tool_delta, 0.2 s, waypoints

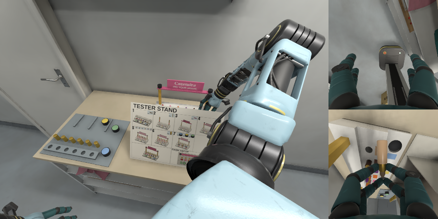R 222 540 527, -41 91 2, 2 3 -100, 10, tips 19 -15 131, 19 12 131, -19 7 129, -19 -7 129. L -351 546 13, 0 100 0, 64 0 77, 112, tips 19 66 131, 19 -66 131, -19 -66 131, -19 66 131. Base. Head -50 45. Camera 665, 0 70 71, 100 0 0

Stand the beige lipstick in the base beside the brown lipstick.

R500493495502476509490t500504499i500494498m500499500r500501500 L500500500 B500500500
